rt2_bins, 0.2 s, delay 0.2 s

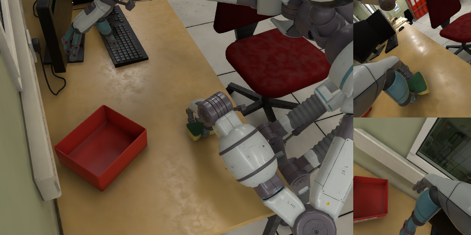R 833 -236 306, 0 0 -100, 100 0 0, 119, tips 21 -14 152, 30 130 154, 6 130 155. L 530 -33 20, 0 0 -100, -6 100 0, 34, tips 22 -31 153, 30 -85 154, 5 -87 155. Camera 944 791 1105, -24 -62 -75, -94 35 1

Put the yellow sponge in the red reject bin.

0 128 128 128 128 128 128 0 128 128 128 128 128 128 128 128 128 128 128 134 128 128 130 202 128 130 129 128 127 128 128 128 129
